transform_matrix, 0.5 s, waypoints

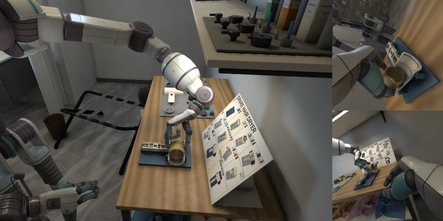R 384 3 67, 8 86 -50, 97 5 25, 6, tips 22 45 153, 30 71 155, 6 71 154. L 615 311 88, 20 -57 -80, 95 31 1, 36, tips 22 -19 153, 22 -96 155, 9 -55 79. Base. Camera 817 -338 728, -31 77 -56, 92 38 2
right matrix: -0.240 0.967 0.080 0.384 0.501 0.053 0.864 0.003 0.831 0.247 -0.497 0.067; gripper: 0.006; thumb: 0.022 0.045 0.153; index: 0.030 0.071 0.155; middle: 0.006 0.071 0.154
left matrix: -0.241 0.950 0.196 0.615 0.758 0.311 -0.573 0.311 -0.605 0.010 -0.796 0.088; gripper: 0.036; thumb: 0.022 -0.019 0.153; index: 0.022 -0.096 0.155; middle: 0.009 -0.055 0.079
base: 0.000 0.000 0.000

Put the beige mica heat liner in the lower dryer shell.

right matrix: -0.243 0.967 0.079 0.383 0.501 0.055 0.864 0.004 0.831 0.249 -0.498 0.067; middle: 0.006 0.071 0.155
left matrix: -0.241 0.950 0.196 0.615 0.758 0.311 -0.573 0.311 -0.606 0.011 -0.796 0.077; gripper: 0.021; thumb: 0.022 -0.028 0.152; index: 0.023 -0.087 0.154
